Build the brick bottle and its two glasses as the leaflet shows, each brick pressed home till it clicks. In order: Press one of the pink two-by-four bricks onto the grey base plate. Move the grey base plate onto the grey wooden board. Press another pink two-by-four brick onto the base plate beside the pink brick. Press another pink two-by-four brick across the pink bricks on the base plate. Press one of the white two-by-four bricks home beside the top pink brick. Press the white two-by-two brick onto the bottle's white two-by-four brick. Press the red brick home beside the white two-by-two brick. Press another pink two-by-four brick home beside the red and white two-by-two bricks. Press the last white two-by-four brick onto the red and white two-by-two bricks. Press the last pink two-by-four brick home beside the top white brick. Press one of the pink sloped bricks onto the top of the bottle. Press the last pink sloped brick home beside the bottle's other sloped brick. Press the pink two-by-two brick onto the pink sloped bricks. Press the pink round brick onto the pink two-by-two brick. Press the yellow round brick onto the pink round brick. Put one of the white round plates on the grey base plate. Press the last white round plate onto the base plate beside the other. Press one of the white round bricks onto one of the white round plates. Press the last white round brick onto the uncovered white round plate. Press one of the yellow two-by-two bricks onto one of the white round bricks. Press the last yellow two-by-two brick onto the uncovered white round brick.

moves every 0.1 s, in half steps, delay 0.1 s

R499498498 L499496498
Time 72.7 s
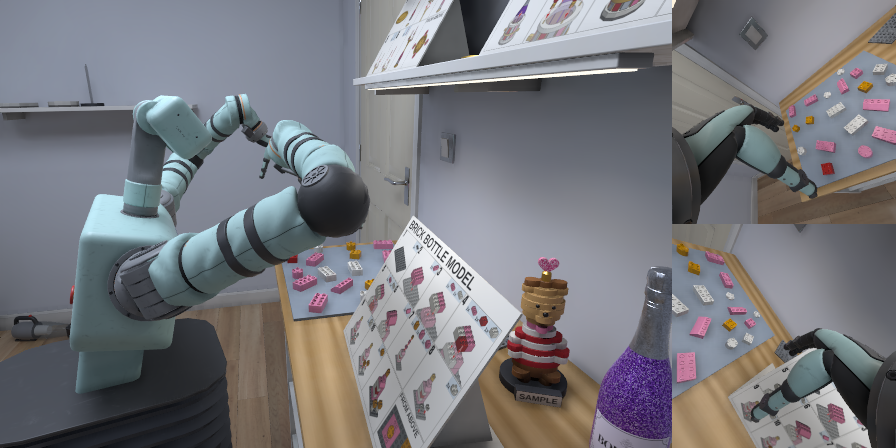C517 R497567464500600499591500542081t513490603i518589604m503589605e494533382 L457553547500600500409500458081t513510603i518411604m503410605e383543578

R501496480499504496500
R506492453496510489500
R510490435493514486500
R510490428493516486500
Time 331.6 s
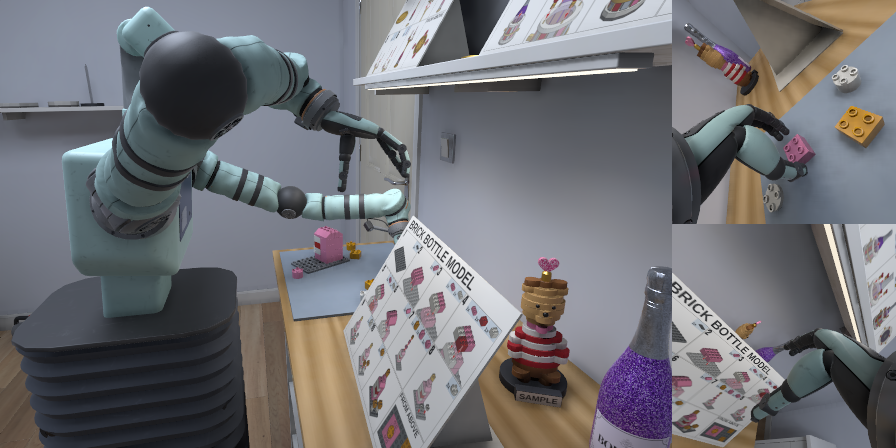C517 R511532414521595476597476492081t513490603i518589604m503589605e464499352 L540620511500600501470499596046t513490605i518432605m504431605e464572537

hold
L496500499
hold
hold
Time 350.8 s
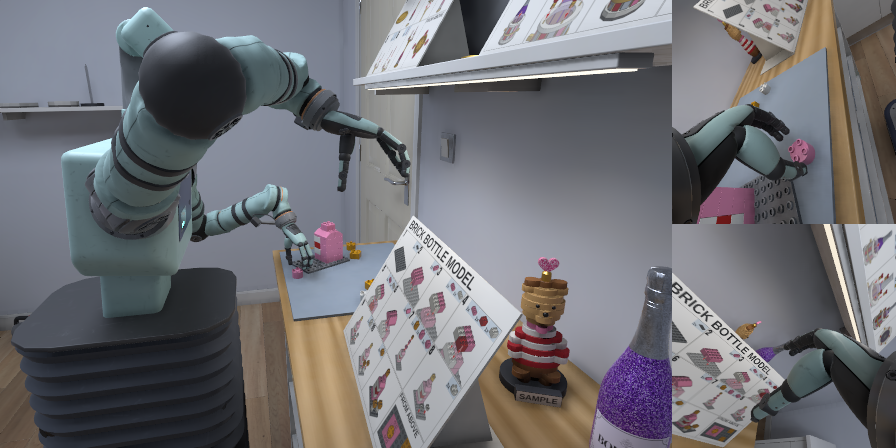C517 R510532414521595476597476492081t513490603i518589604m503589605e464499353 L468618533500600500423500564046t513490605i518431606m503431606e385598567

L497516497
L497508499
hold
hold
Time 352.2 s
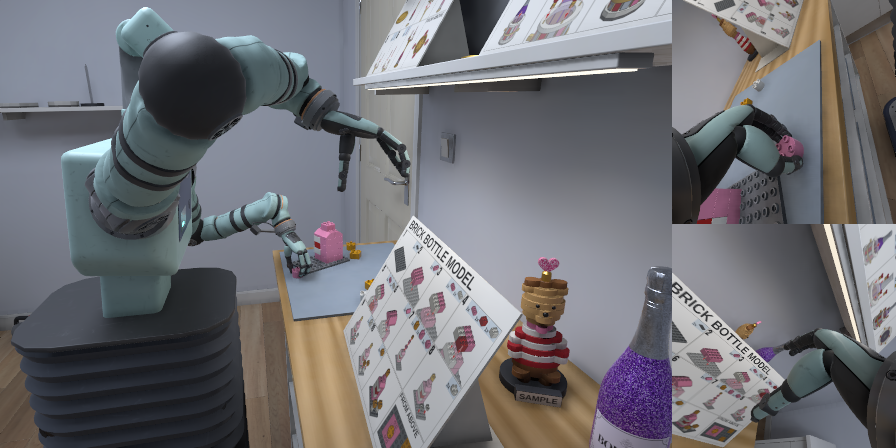C517 R510532414521595476597476492081t513490603i518589604m503589605e464499353 L468621533500600500423500564025t513480604i517442605m503442605e384600566

Lt501482495
Lt501484495i499511497
Lt501486497i499509498m500505499
Lt501489497i499507498m500504499
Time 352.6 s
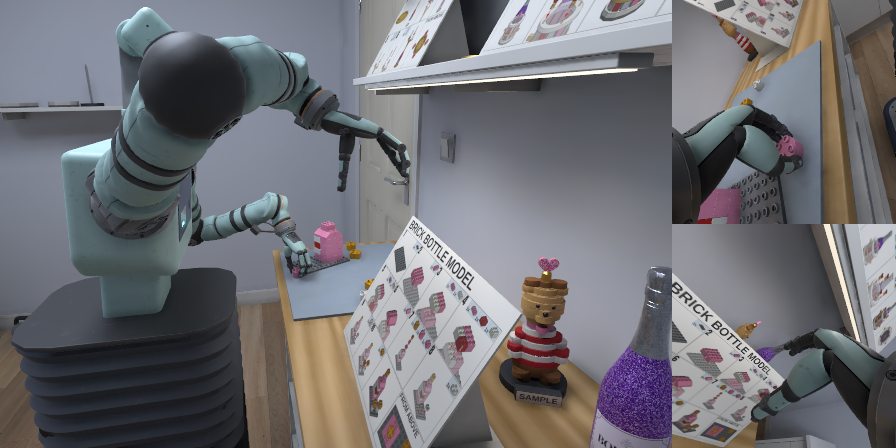C517 R510532414521595476597476492081t513490603i518589604m503589605e464499353 L468621533500600500423500564025t513480604i518443605m503442605e384600566

Lt500492499i500506499m501503500
Lt500494499i500504499m501502500
Lt500494499
Lt500495499i499503499
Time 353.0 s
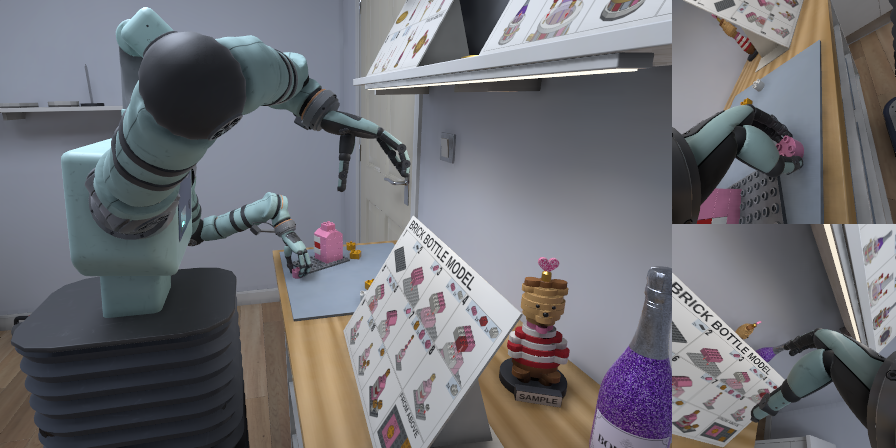C517 R510532414521595476597476492081t513490603i518589604m503589605e464499353 L468621533500600500423500564026t513481604i518443605m504441606e384600566

Lt500496499m500502499
L497484499e505498502
L497460499t501493499i500504499
L497436499500502500500t501490498i500505499m500503499
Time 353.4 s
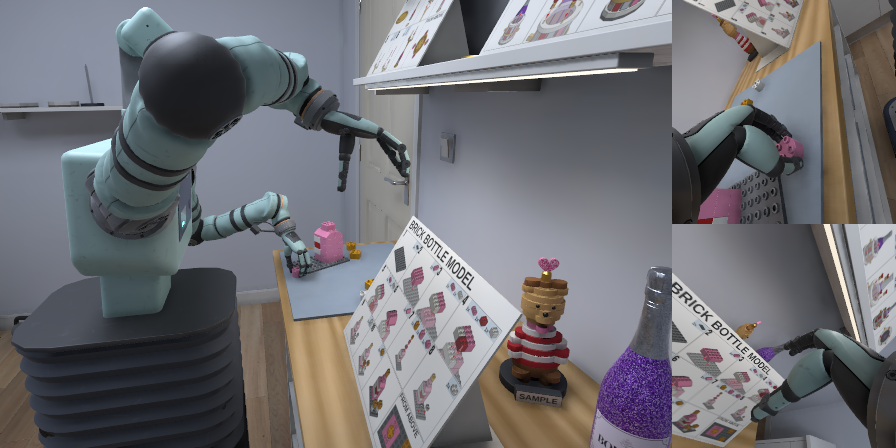C517 R510532414521595476597476492081t513490603i518589604m503589605e464499353 L468619533500600500423500564027t513481604i517442605m504442605e385598567

L499418498500506500500t501487498i500507499m500504499e537460548
L500408500500508500500
L502406506498510501500i500508498
L507408514498512501500t500492498i500506498e542436553
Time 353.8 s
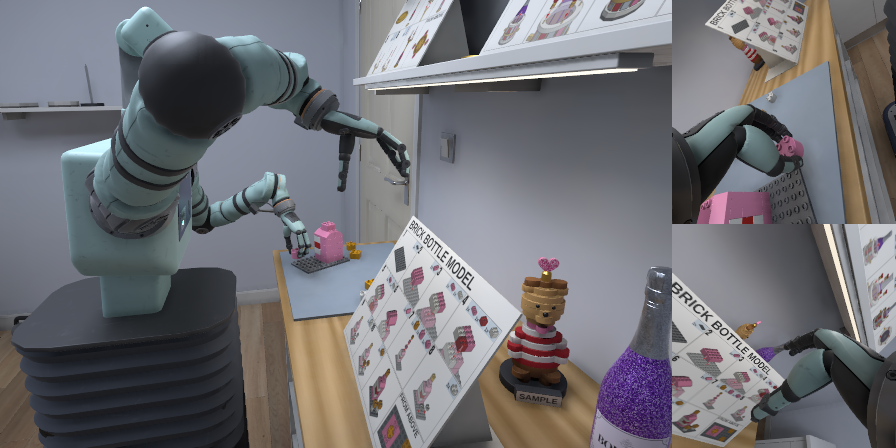C517 R511532414521595476597476492081t513490603i518589604m503589605e464499353 L468601533500600500426500568025t513480605i518442605m503441605e394587579

L516412526497512499500t500494499i499505499m500503499
L528424541497512499500t500496499i499503499
L541446555498510501500t500497500i499502500m500502500e538460518
L549470565498510501500i500502500
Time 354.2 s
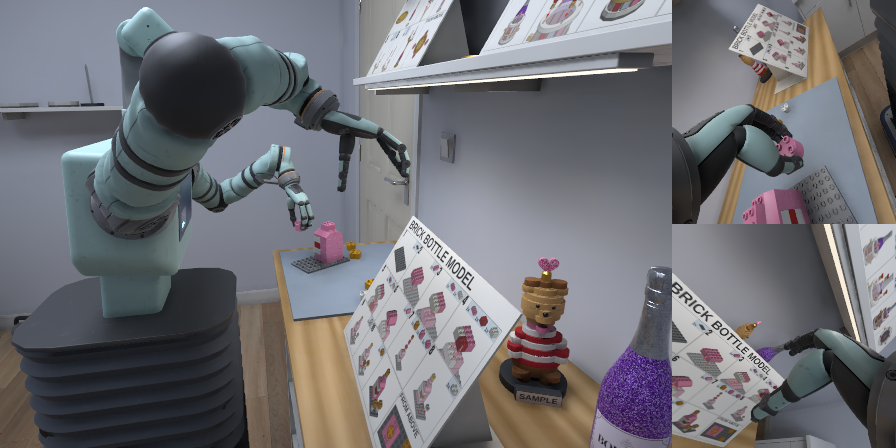C517 R510532414521595476597476492081t513490603i518589604m503589605e464499353 L473584540500600499433501574026t513481605i518443605m503442605e402575587

L552488568497510499500m500501500
L551500571499510498500t500497499i500501499
L550508573502508499500t500498499e538498495
L541518562502506499500
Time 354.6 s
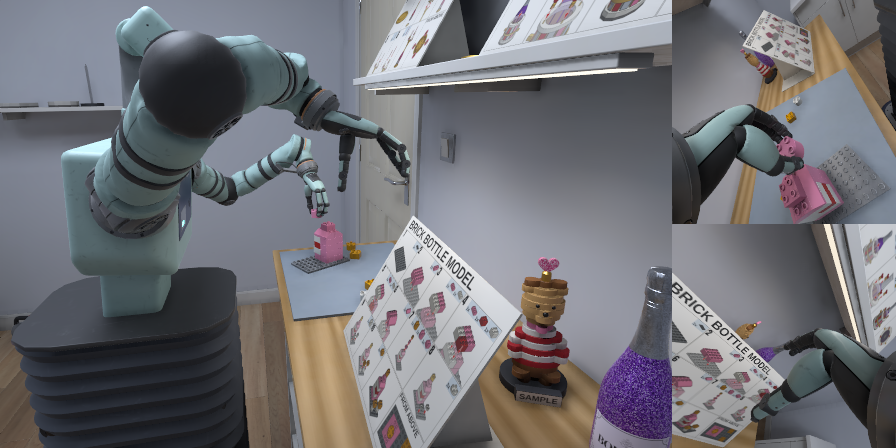C517 R511532414521595476597476493081t513490603i518589604m503589605e464499353 L485582556500600497439502579027t513482605i518442605m503441606e410572587

L523528534t501497499
L507528512t501492499i500504500m500503499
L501514502t501488498i500507499m500504499
Lt501485497i500509498m500505498
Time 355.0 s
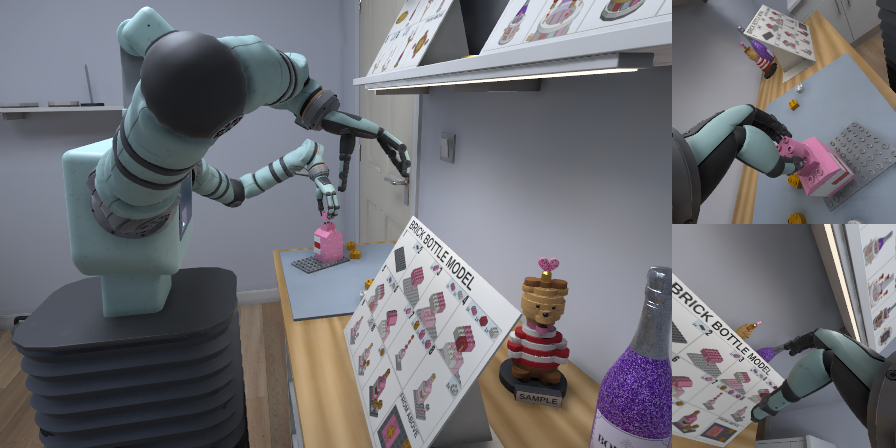C517 R511532414521595476597476493081t513490603i518589604m503589605e464499353 L489588563500600497440502580026t513481604i518442605m503442605e412575585

L497498499t500488497i499508498
Lt500491498i499506499
Lt500494499i500504499m501503499
Lt500495499i500503499
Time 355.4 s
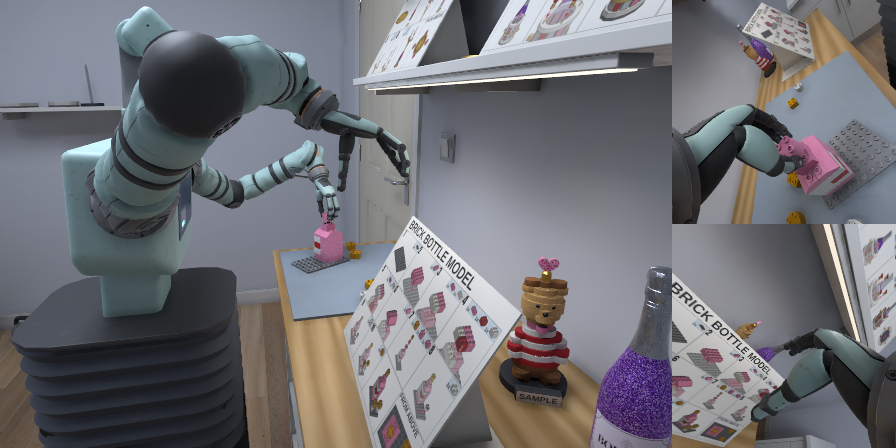C517 R510532414521595476597476492081t513490603i518589604m503589605e464499353 L489588563500600498440502580025t513480604i518443605m503442605e412575585

Lt500496499
Li500502500m500502500
Lt500494499i500503500
Lt500491498i500505499m500503499
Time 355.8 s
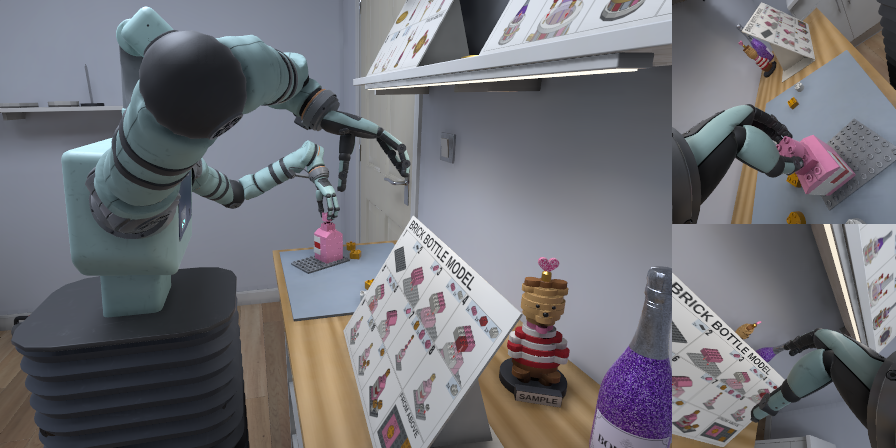C517 R510532414521595476597476492081t513490603i518589604m503589605e464499353 L489588563500600498440502580027t513481604i518443605m503442605e412575585

L500500500500502500500t500492499
L501502502t500494499i499504499
L499502503i499503499
L499502503t500495499
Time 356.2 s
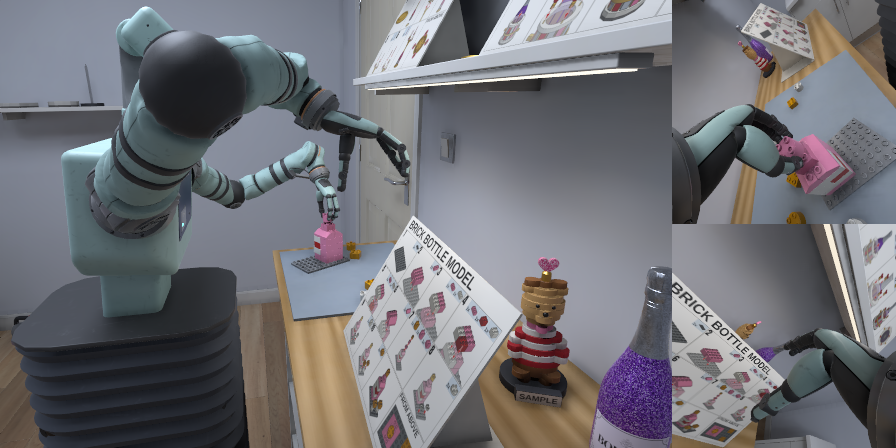C517 R511532414521595476597476492081t513490603i518589604m503589605e464499353 L490589563500600497441502581026t513481604i518443605m503442605e412575585

Li500502499
hold
Lt501492499i500504500
Lt501490498i500505499m500504499
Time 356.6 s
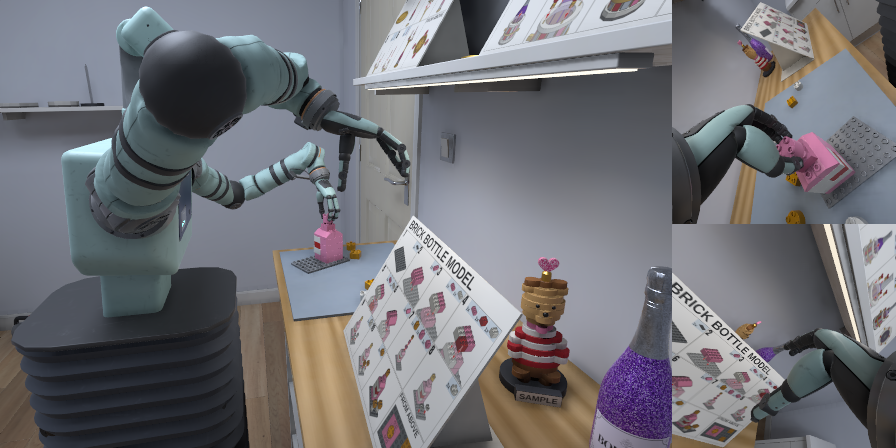C517 R510532414521595476597476492081t513490603i518589604m503589605e464499353 L490589564500600497441502581026t513481604i518443605m503442605e412575585

Lt501489498
Lt500492498
Lt500494499i499503499m501503499
Lt500495499i499503500
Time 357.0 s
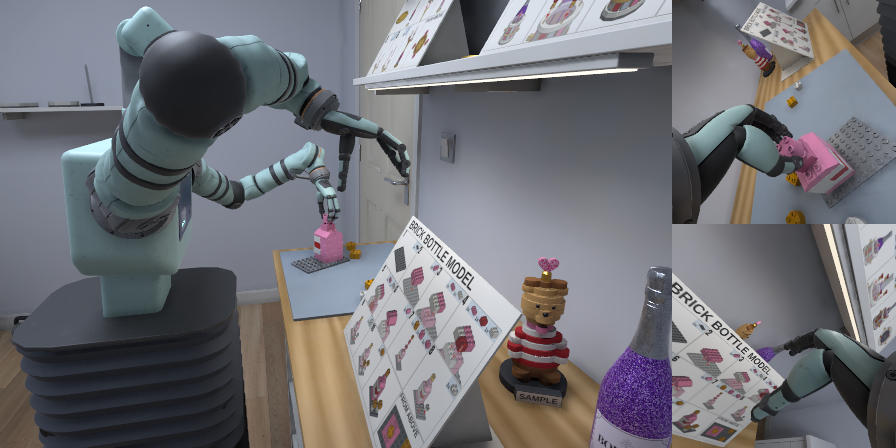C517 R510532414521595476597476492081t513490603i518589604m503589605e464499353 L490589564500600498441502581026t513481604i518443605m503442605e412575585

hold
Lt500494499
L497498497502500499500t500495499i500503499
L495498498504500499500t500496499i500502499m500502499
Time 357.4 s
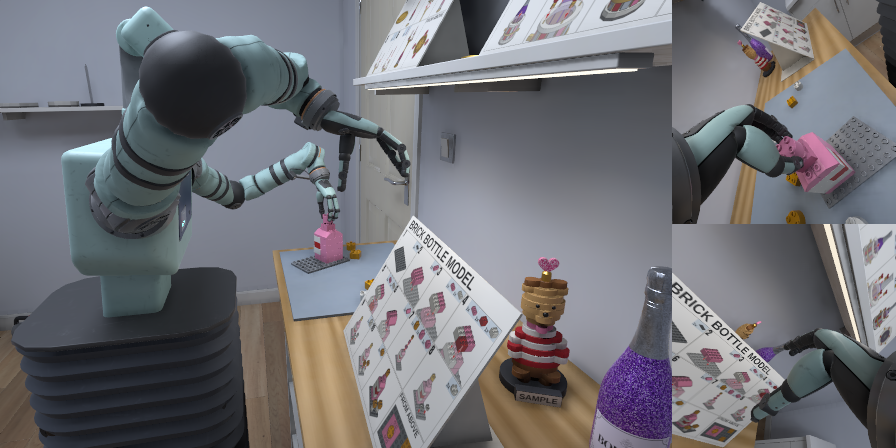C517 R510532414521595476597476492081t513490603i518589604m503589605e464499353 L490589564500600498441502581026t513481604i518443606m504442605e412575585

L496500499
L497500499
Lt500491498i500504499m500503499
L499500498t501487498i500507499m500505499
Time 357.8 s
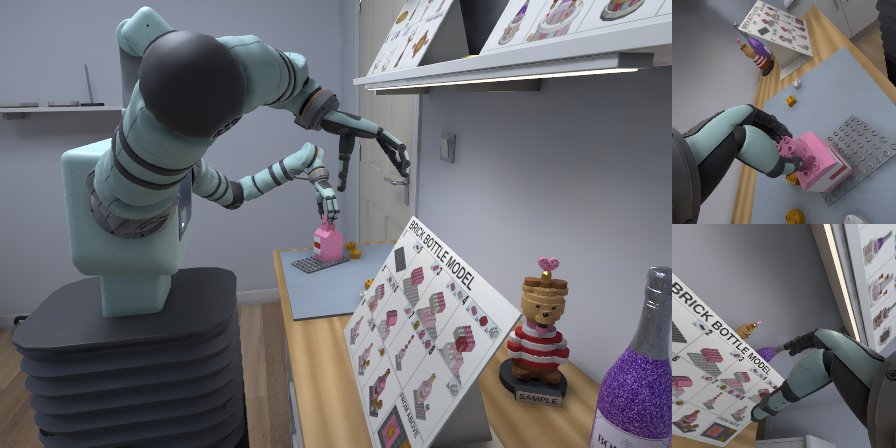C517 R510532414521595476597476492081t513490603i518589604m503589605e464499353 L489590564500600499441501581027t513481604i518443605m504442605e412576585

Lt501486498
L497500499t501488498
Lt500491498i499505499m500504499
Lt500494499i499504499
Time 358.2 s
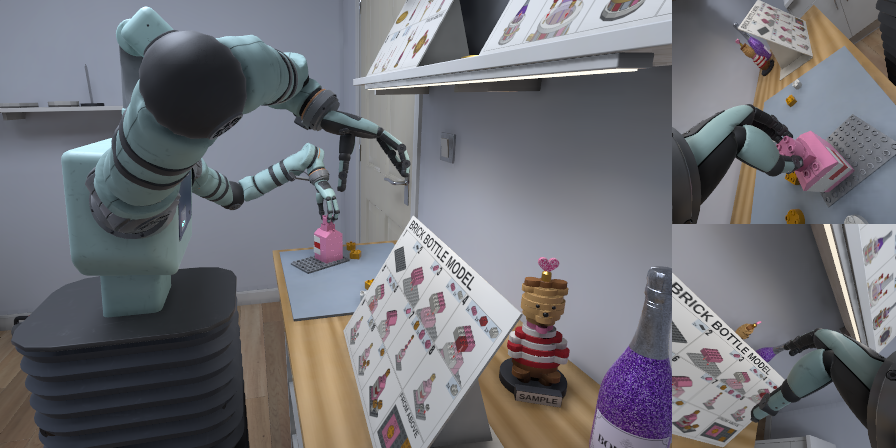C517 R510532414521595476597476492081t513490603i518589604m503589605e464499353 L489590564500600499441501581025t513480605i518443606m503442605e412576584

Lt500495499i499503499m500503499
Lt500496499i500502499
Lt500497499m501502499
Li500501500
Li500502500
L497498499t500492498i500505499m500504499
Lt500490498i499506498
Lt500493499i499504499m500503499
L497496499t500498500i500501500m500501500
L497492499t500501500i500499500m500499500
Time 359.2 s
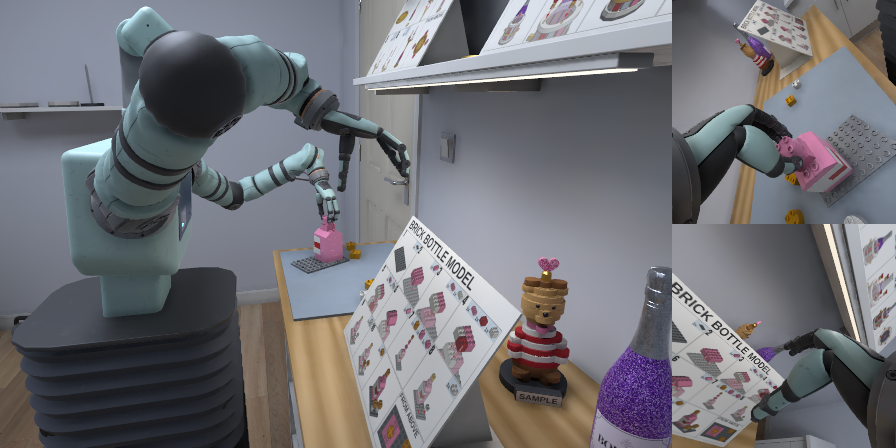C517 R510532414521595476597476492081t513490603i518589604m503589605e464499353 L489590564500600499441501581026t513481604i518443605m503441605e411576584

L497486499t500502500i500498500m500498500
L500480500t500502500i500497500m500498500
L500478500t500503500i500497500m500497500
L499478498502500499500t500506500i500492500m500494500
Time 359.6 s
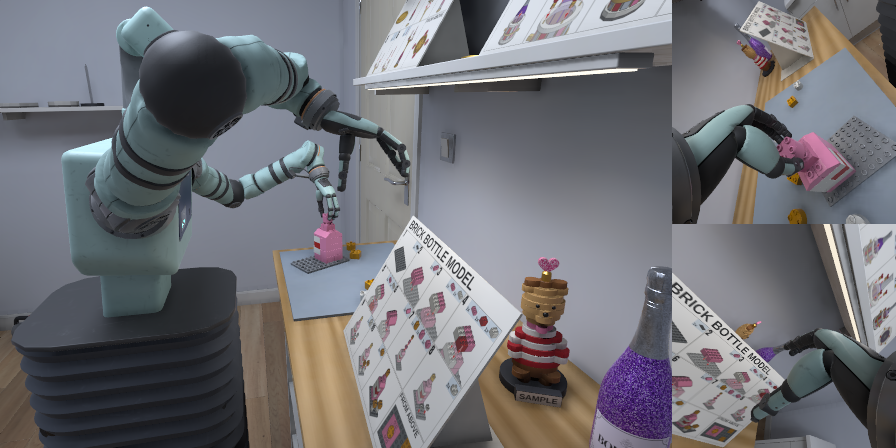C517 R510532414521595476597476492081t513490603i518589604m503589605e464499353 L489587564500600499441501581032t513484604i518440605m503439605e412574586

L499482498503500501500t500504500
L499486498t500503500
Li500499500
L497496499
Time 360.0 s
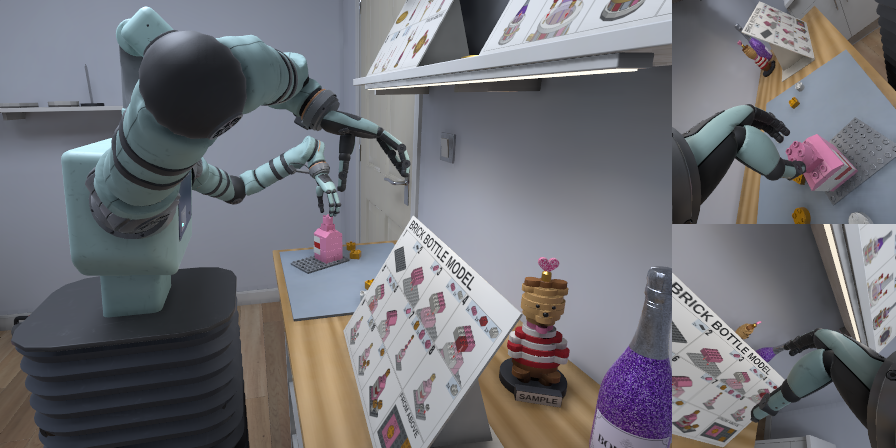C517 R510532414521595476597476492081t513490603i518589604m503589605e464499353 L490585564500600500441500581041t512488604i518433605m503434605e413572586

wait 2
Lt500496500i500503500m500503500
Lt500495500i500505500m500505500
Lt500495500i500505500m500505500
Lt500496500i500505500m500505500
Lt500496500i500505500m500505500
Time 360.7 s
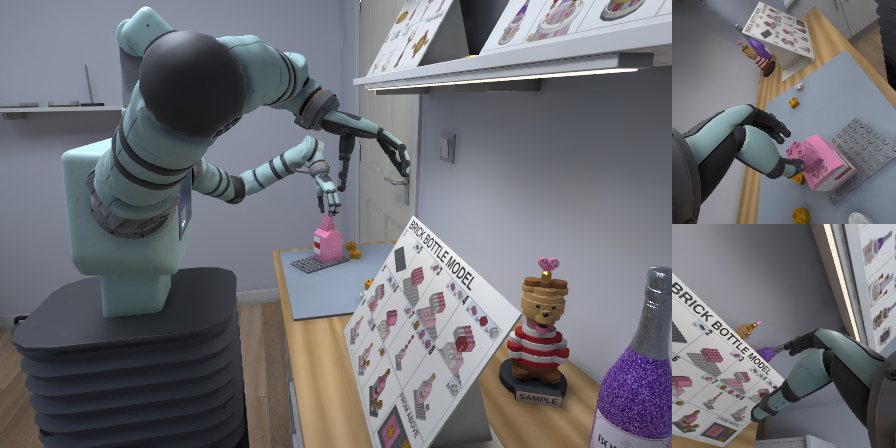C517 R510532414521595476597476492081t513490603i518589604m503589605e464499353 L490585564500600500441500581032t513483604i518438605m503439605e413571586

Lt500496500i500505500m500505500
Lt500496500i500505500m500505500
Lt500496500i500505500m500505500
Lt500496500i500505500m500505500
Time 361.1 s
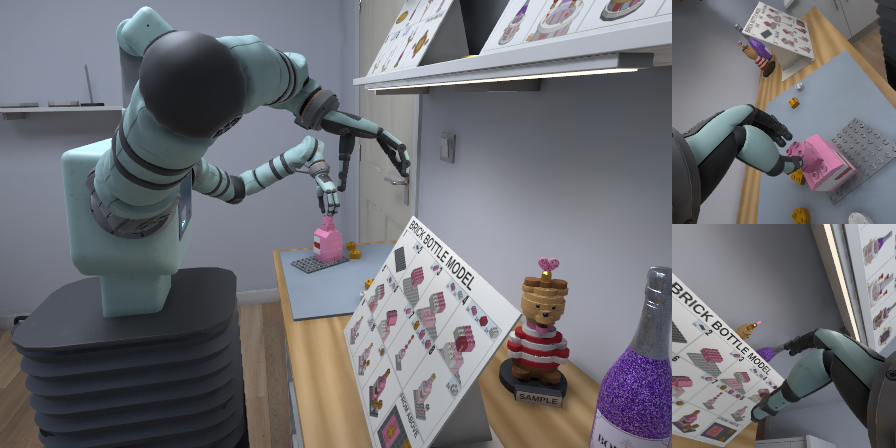C517 R510532414521595476597476492081t513490603i518589604m503589605e464499353 L490585564500600500441500581022t513479604i518444605m503445605e413571586

Lt500496500i500505500m500505500
Lt500496500i500505500m500505500
Lt500495500i500506500m500505500
Lt500495500i500506500m500505500
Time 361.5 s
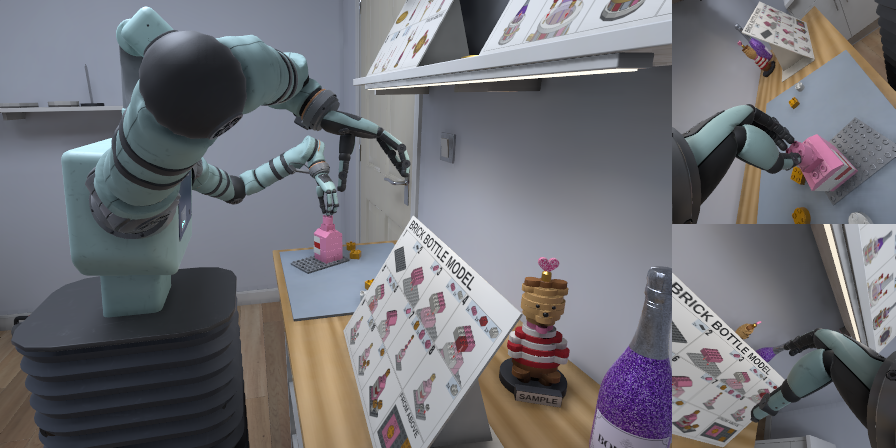C517 R510532414521595476597476492081t513490603i518589604m503589605e464499353 L490585564500600500441500581011t513474605i518451606m503451605e413571586

Lt500495500i500506500m500505500
Lt500495500i500505500m500505500
Lt500495500
Lt500495500
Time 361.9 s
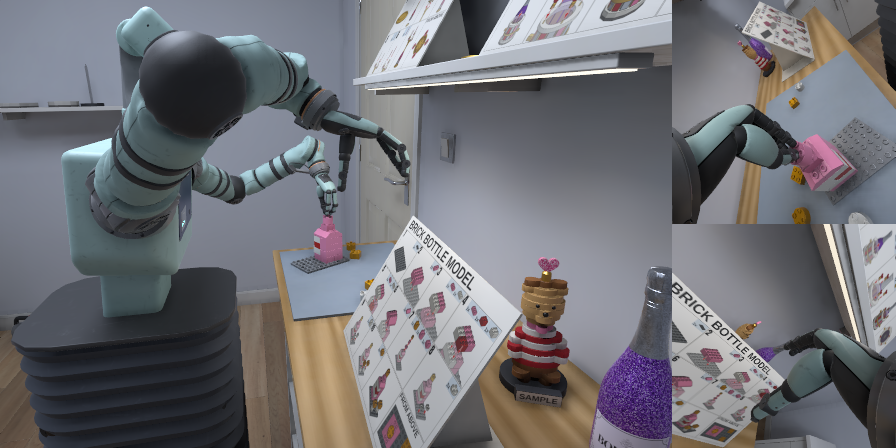C517 R510532414521595476597476492081t513490603i518589604m503589605e464499353 L490585564500600500441500581000t513469605i518457606m503457606e413571586

Li500501500
Lt501488496i499508497m501504498
Lt502480491i498513494m501507496
Lt504472484i498520489m501510494
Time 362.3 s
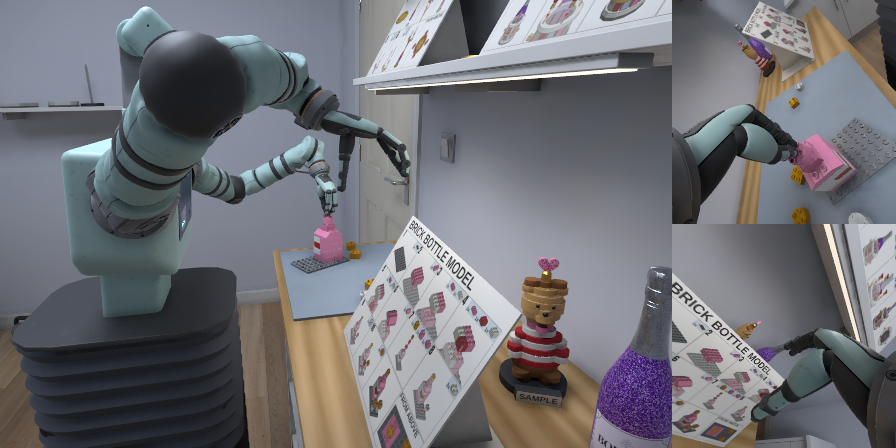C517 R510532414521595476597476492081t513490603i518589604m503589605e464499353 L490585564500600500441500581000t512465604i518458605m504459605e413571586

L497500499t503478488i497516492m500507496
L498504501t505476486i496516491m501508495
L498504501t507469478i497522486m502511493
L497506499i497523485e504512494
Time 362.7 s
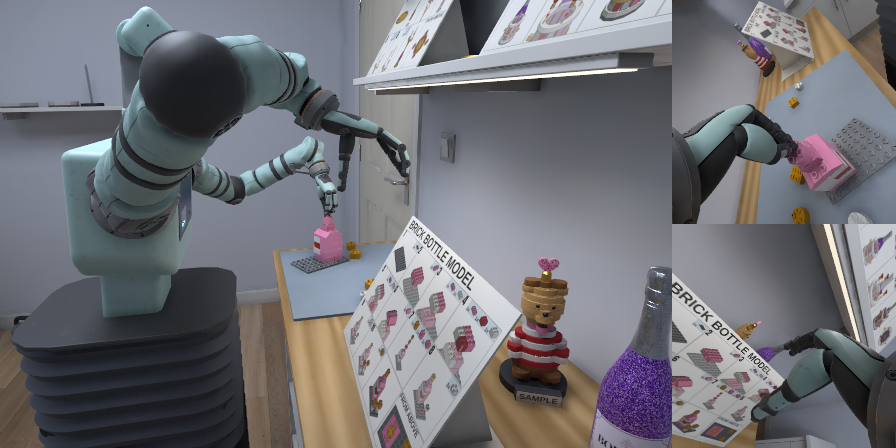C517 R510532414521595476597476492081t513490603i518589604m503589605e464499353 L490586564500600500441500581000t511459602i518462604m502461604e413572586

L499508498i497522485
L499510498
L497514499t507472481i497520487
L498518501t507474482i496521486m502511494
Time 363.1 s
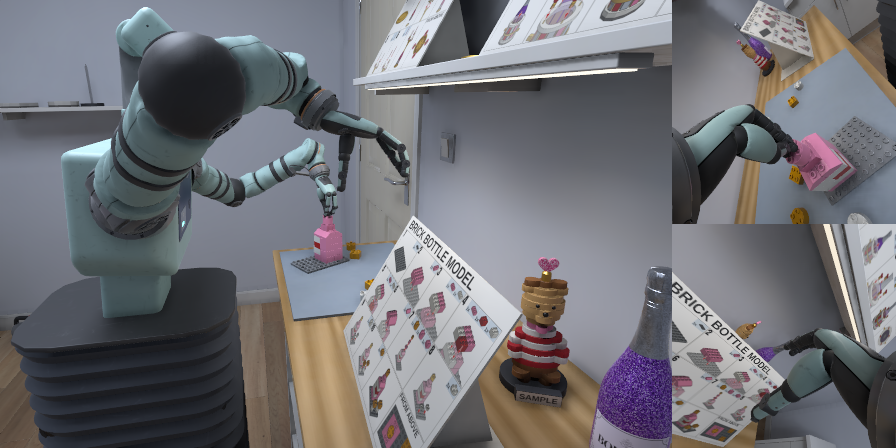C517 R510532414521595476597476492081t513490603i518589604m503589605e464499353 L490587563500600500441500581000t511458601i517463603m503461603e413574585

L498518501t506477486i497518489m501509496
L498518501t505481490i497516491m501507498
Lt504485493i498513493m501504499
Lt503490495i498509495m500503499
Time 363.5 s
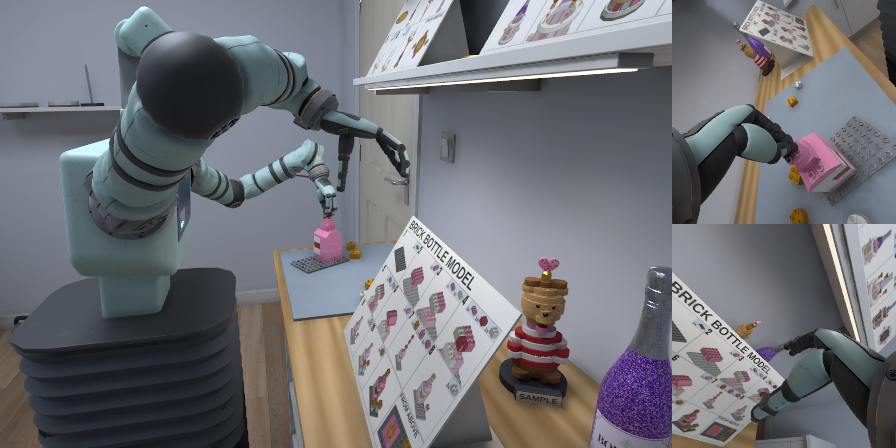C517 R510532414521595476597476492081t513490603i518589604m503589605e464499353 L490588563501600501441500581000t512459602i518463604m504463603e413574585

Lt502494498i499506497m500501501
Lt501499500i499503499m500499501
hold
Lt501499500
hold
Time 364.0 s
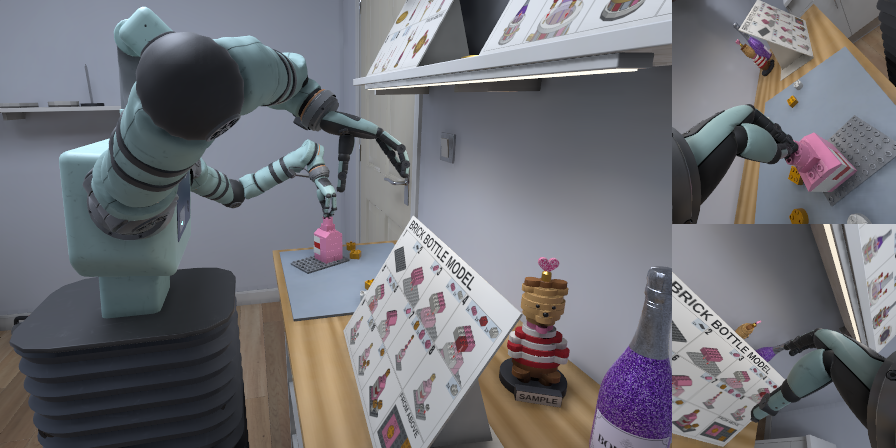C517 R510532414521595476597476492081t513490603i518589604m503589605e464499353 L490588563501600500441500581000t512460603i518463604m504463603e413574585

L498508501
L500498500
L500490500
L498482501
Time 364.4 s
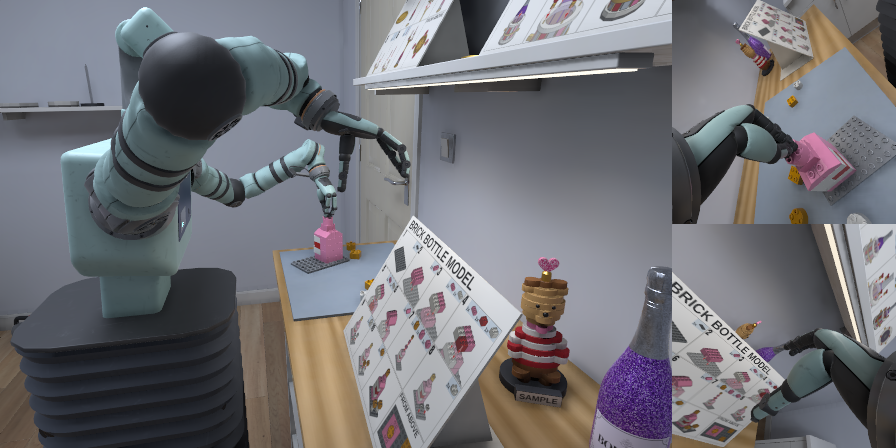C517 R511532414521595476597476493081t513490603i518589604m503589605e464499353 L490587564500600500441500581000t512460603i518462604m504462604e413573586

Lt501502501i500499500m500498501
Lt501501501i499500500
Lt501500500i499501499
Lt502496498i499504498m500501499
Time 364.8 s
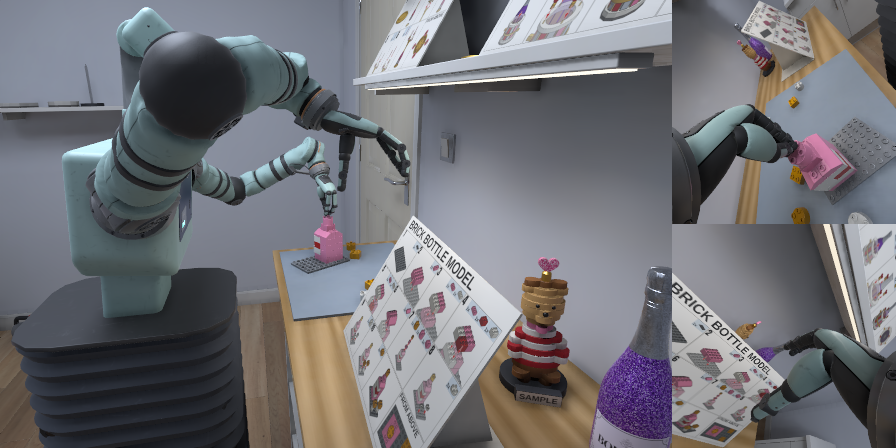C517 R510532414521595476597476492081t513490603i518589604m503589605e464499353 L490586564500600500441500581000t511459603i518460605m504460605e413572586

Li499505498
L500494500t503495498i499505498m500502499
L507480508t502503501i500497501m500495501
L518466521500498500500t502519503i501484503m499483502
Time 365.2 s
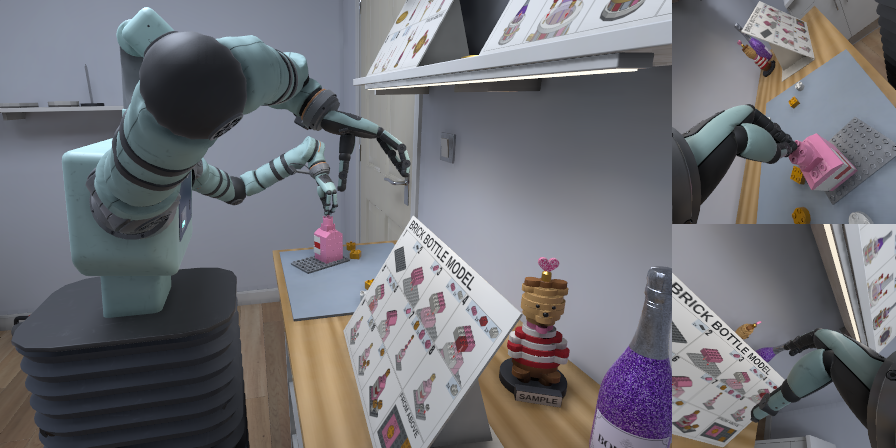C517 R510532414521595476597476492081t513490603i518589604m503589605e464499353 L491584565500600500441500581000t511459602i517460604m503460604e414571587

L531472540500496500500t502529503i501475502m500474502
L541486555500496500500t502531503i501476501m500478502e544486493
L545498560502494499500i499483499m501486500
L547508560502494499500m501493499
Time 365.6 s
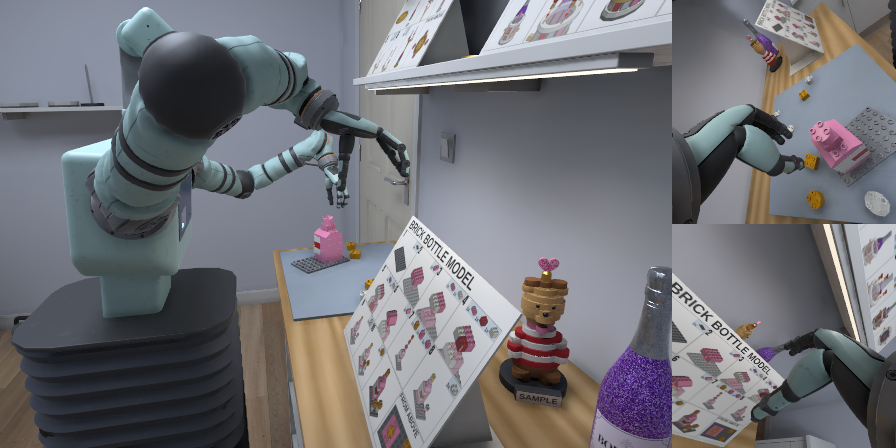C517 R510532414521595476597476493081t513490603i518589604m503589605e464499353 L499581576499600500439500579040t513487605i518435606m503435606e422567586

L539524554502494499500
L529544545501492497500i500499499
L516568533501492497500
L503584520502494499500
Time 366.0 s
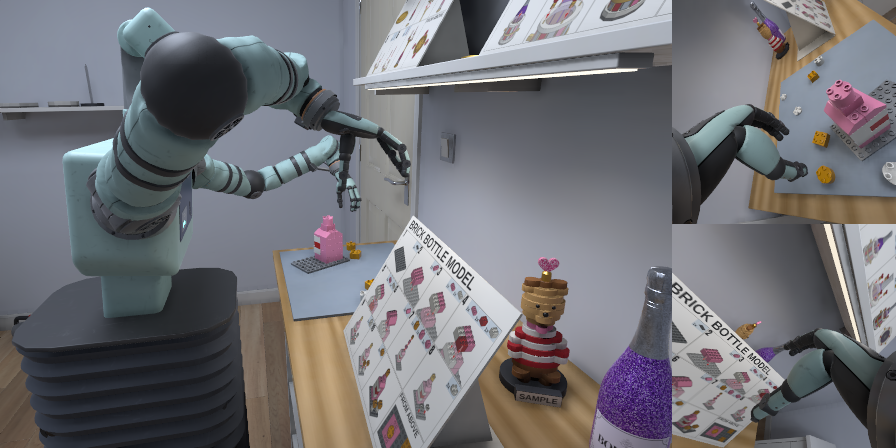C517 R511532414521595476597476493081t513490603i518589604m503589605e464499353 L506591586499600499435500576047t513490605i518432605m504431605e429568582

L495588510504494499500
L494584506
L492564503502498499500
L494544500
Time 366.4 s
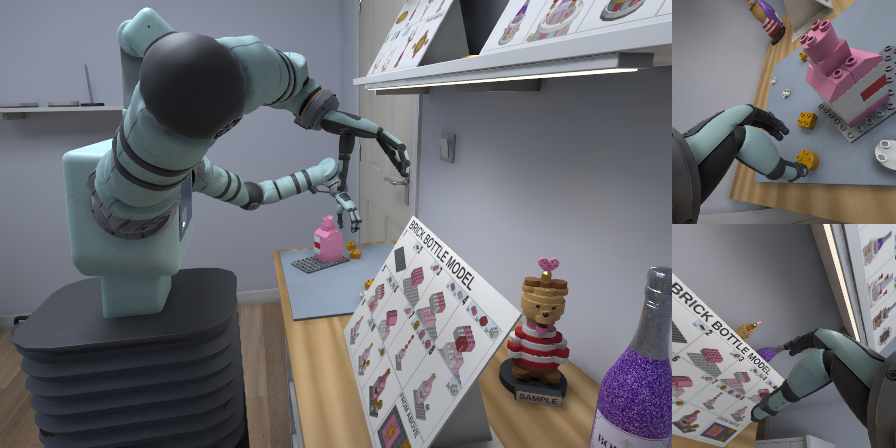C517 R510532414521595476597476492081t513490603i518589604m503589605e464499353 L506608588500600500433500574047t513491605i518431605m504431605e427575579

L495520498
hold
L497498499
hold
hold
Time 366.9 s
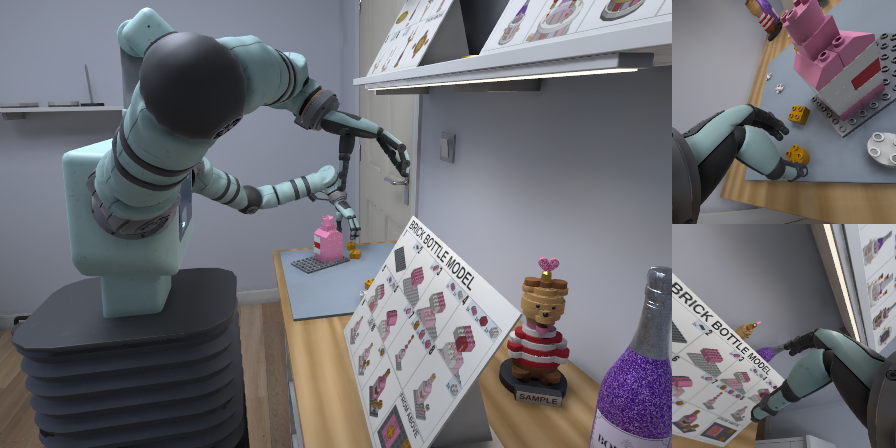C517 R510532414521595476597476492081t513490603i518589604m503589605e464499353 L505612588500600500433500574047t513491605i518431605m504431605e426578578

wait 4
L504508499
L508522499
L513530500500498500500
L513532500
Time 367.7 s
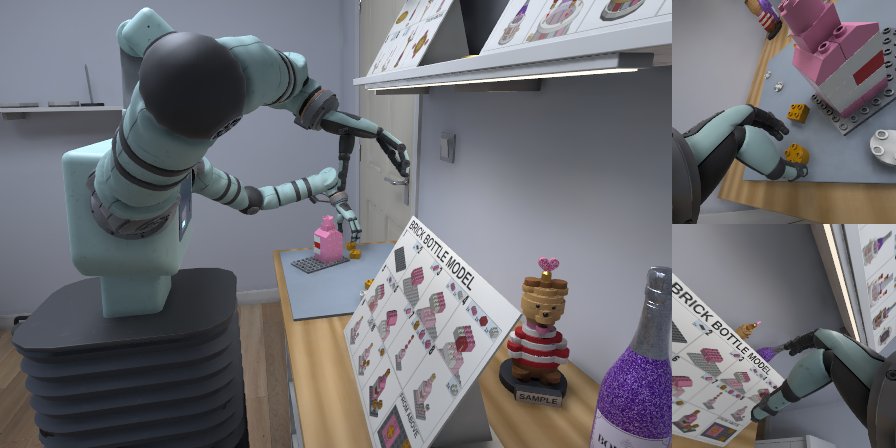C517 R510532414521595476597476492081t513490603i518589604m503589605e464499353 L507616588500600500432500574047t513491605i518431605m504431605e429579576

L511526500
L506516500
hold
L497498499
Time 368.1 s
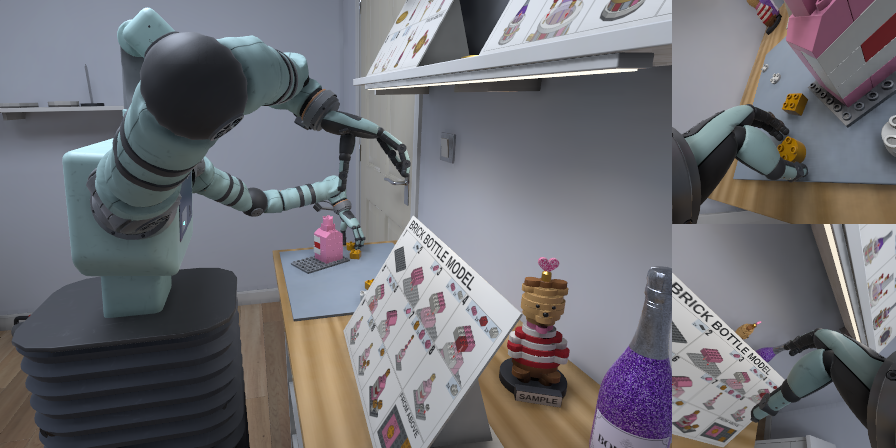C517 R511532414521595476597476493081t513490603i518589604m503589605e464499353 L509621588499600500432500573047t513491605i518431605m504431605e431579575

hold
hold
Lt500497500i500503500m500503500
Lt500491500i500509500m500508500
Lt500496499i500502500m500501500
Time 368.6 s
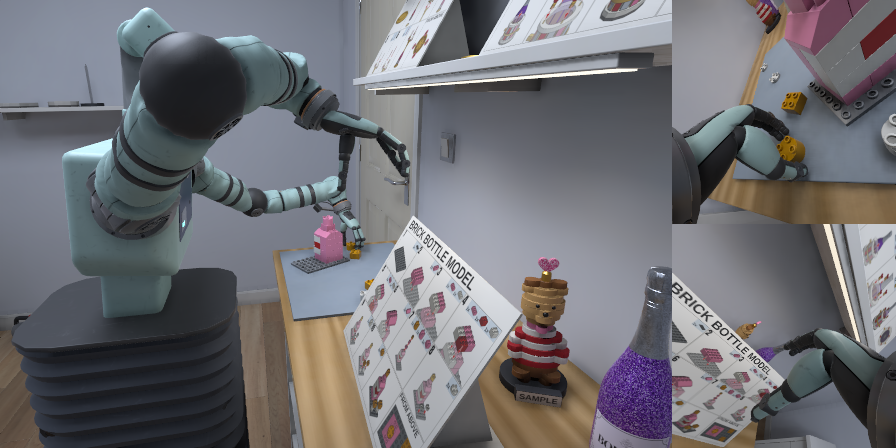C517 R510532414521595476597476492081t513490603i518589604m503589605e464499353 L509622588500600500432500573044t513489605i518433605m504432605e431579575

Lt501483497i500510499m500505499
Lt500497500i500503500m500504500
Lt499498500i500504500
Lt499504500i500499500m500504500
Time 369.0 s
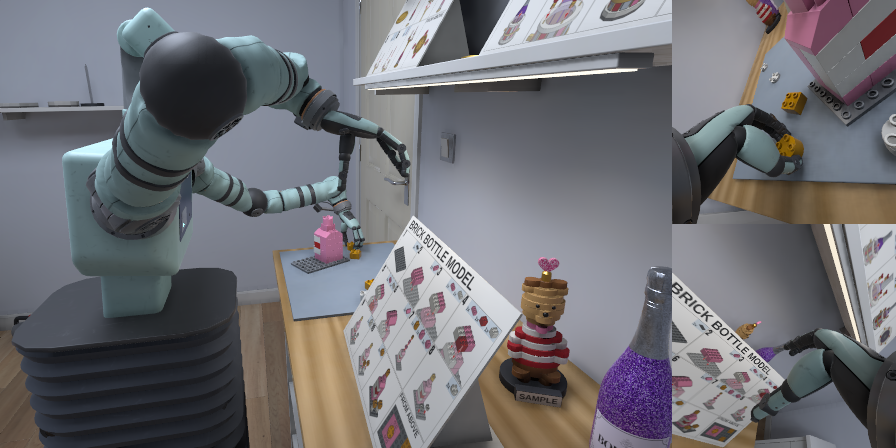C517 R510532414521595476597476492081t513490603i518589604m503589605e464499353 L509621588500600500432500573029t513480604i518439605m504438605e431579575

Lt501485496i500509498m500504498
Lt503471489i499518494m500507497
Lt503473491i499517495m500507497
Lt502479494i499515496m500508498
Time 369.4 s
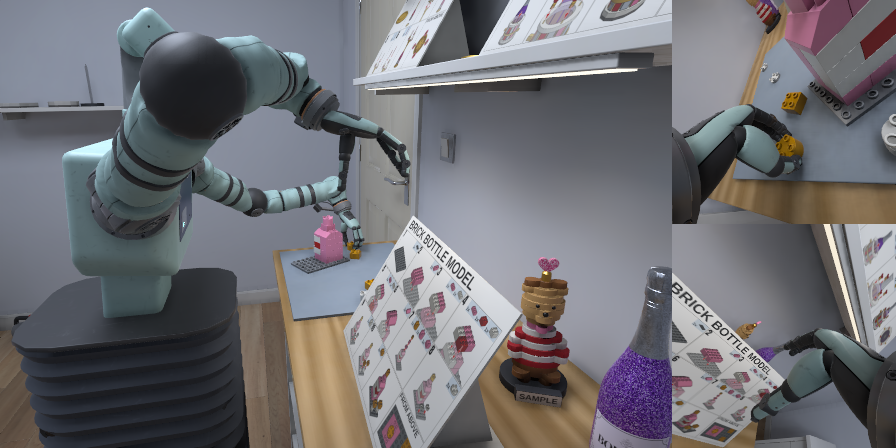C517 R510532414521595476597476492081t513490603i518589604m503589605e464499353 L509622588500600500432500573024t513478603i518441605m504440604e431579575

Lt501481494i500514496
Lt501483495i500513497m500507498
Lt501486496i500510498m500504499
Lt501489497i499508498m500503499
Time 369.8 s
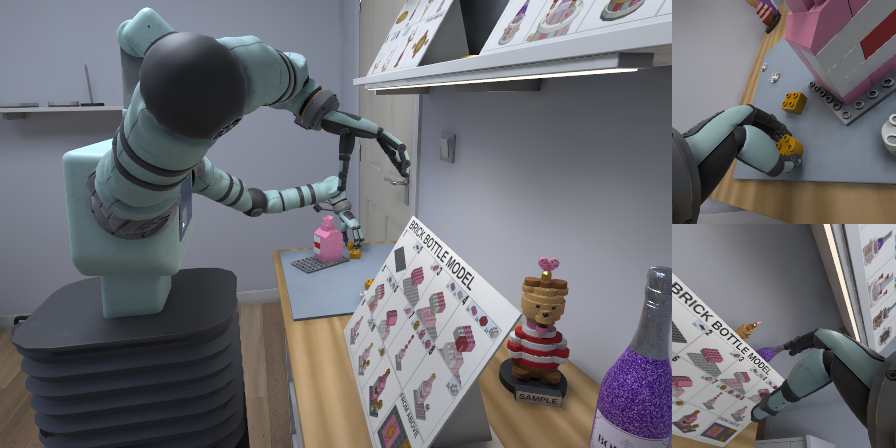C517 R510532414521595476597476492081t513490603i518589604m503589605e464499353 L509621588500600500432500573025t513478604i518441605m503440605e431579575

Lt500492498i499506498m500502499
L497494499t500493499i499506499
L498470501t500492498m501503499
L500442500t501487497i500509498m501504499
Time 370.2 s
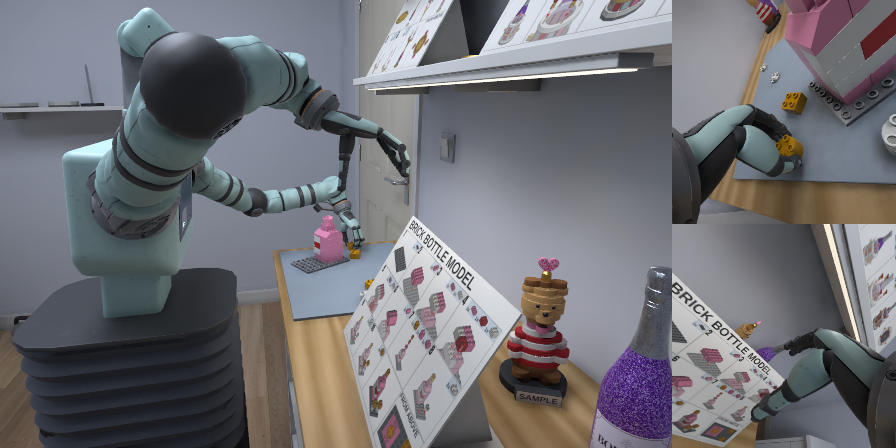C517 R511532414521595476597476492081t513490603i518589604m503589605e464499353 L509621588500600500432500573026t512479604i518441605m503440604e431579575

L499420498500502500500
L499408496498504501500t501485496i500511497m500506499e511468513
L496404495498504501500
L496402495498504501500
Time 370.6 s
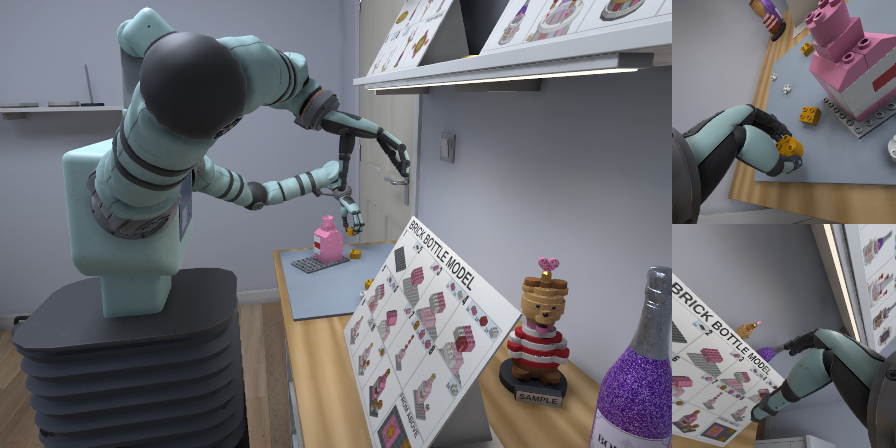C517 R510532414521595476597476492081t513490603i518589604m503589605e464499353 L509606588500600500433500574025t512479604i518442605m504440605e431574578

L491406488499506503500i499509498m500505499
L485408482499506503500t501487497
L471418468498504501500t501488497i499508498
L460432453496504501500m500504499
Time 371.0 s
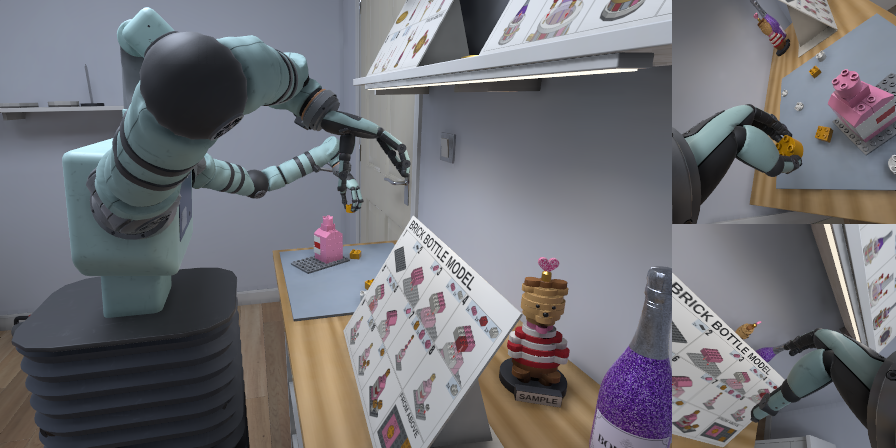C517 R511532414521595476597476492081t513490603i518589604m503589605e464499353 L507583585499600500436499577025t512479604i518442605m503440605e429564584

L449460442496506501500t501490498i499507499
L442486434496506501500e452518513
L440502428t501491498i499506499m501503499
L443512431497504503500t501492498
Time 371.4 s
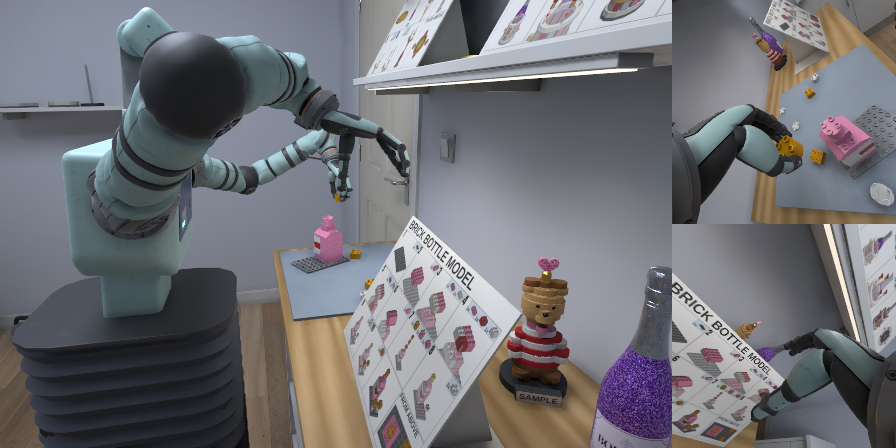C517 R510532414521595476597476492081t513490603i518589604m503589605e464499353 L497576574498600499438500579026t512479604i518442605m503440605e422565587

L462522452t501493499i500504499m500502500
L480530475t501494499
L492522490
hold
